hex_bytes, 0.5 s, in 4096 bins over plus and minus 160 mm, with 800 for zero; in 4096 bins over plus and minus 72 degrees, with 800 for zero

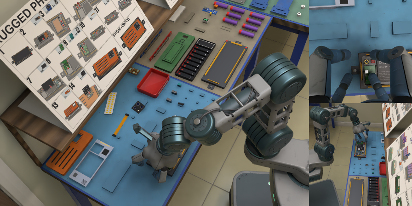R -79 1013 507, -28 94 19, 95 24 22, 61, tips 0 -40 158, 40 0 157, 0 40 158, -40 0 158. Base. Camera 1061, -6 81 58, 100 8 0

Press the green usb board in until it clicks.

7F48148318008008009BF800800800800800800800800800800800800800800800
